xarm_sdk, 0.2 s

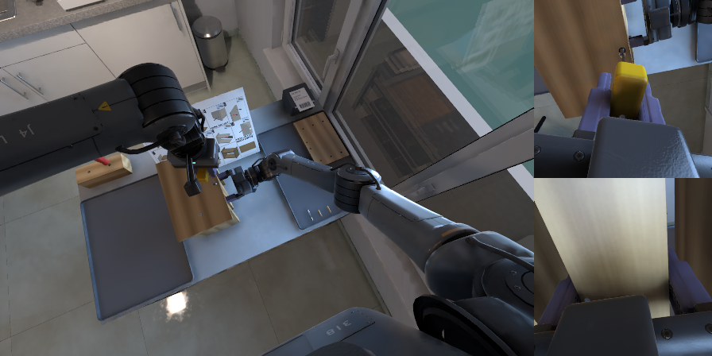R 478 59 196, 0 100 0, 100 0 0, 74. L 459 35 428, 0 0 -100, -40 -92 0, 26. Base. Camera 209 -22 963, 30 -13 -94, -40 -92 0
right.set_servo_cartesian([477.8, 58.6, 196.4, -15.7, -89.9, -74.2])
right.set_gripper_position(672)
left.set_servo_cartesian([458.8, 34.5, 427.7, -179.9, 0.0, -23.7])
left.set_gripper_position(231)
base.move(0.0, 0.0, 0.0)

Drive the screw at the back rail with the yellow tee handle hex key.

right.set_servo_cartesian([477.6, 59.7, 196.4, -32.4, -89.8, -57.4])
right.set_gripper_position(583)
left.set_servo_cartesian([458.6, 34.8, 427.8, -179.8, 0.0, -24.3])
left.set_gripper_position(0)
base.move(0.1, 0.1, 0.0)
